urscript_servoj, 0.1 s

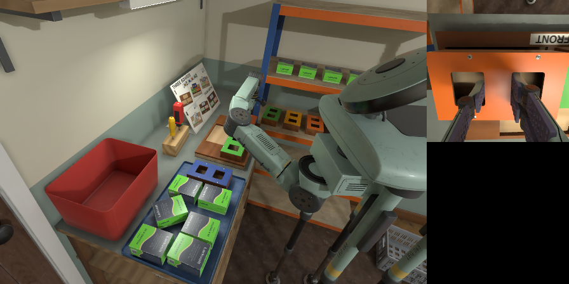R joints 40 106 88 72 78 99 87, 373 -585 96, 6 1 -100, 34 94 3, 35. Torso joints 618. Base. Camera 588 548 788, -3 -80 -60, -100 -1 6
servoj([0.6932, 1.8536, 1.5273, 1.2631, 1.3617, 1.7282, 1.5125])
rq_move(180)
set_torso([0.618])
set_base([0.000, 0.000, 0.0000])

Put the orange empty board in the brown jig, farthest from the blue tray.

servoj([0.6930, 1.8507, 1.5272, 1.2641, 1.3599, 1.7279, 1.5108])
rq_move(255)
